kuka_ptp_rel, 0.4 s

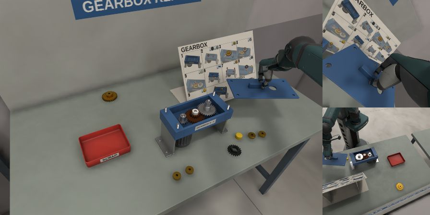R joints 67 28 73 41 -9, 328 -606 201, -9 -5 -100, 51 -86 0, 3, tips 15 34 124, 16 57 125, 7 45 63. Torso joints 480. Base. Camera 364 178 699, 33 -64 -69, -88 -48 3

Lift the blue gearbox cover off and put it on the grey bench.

PTP_REL {A1 2.64, A2 5.45, A3 2.12, A4 -7.08, A5 0.06}
GRIP(0.0)
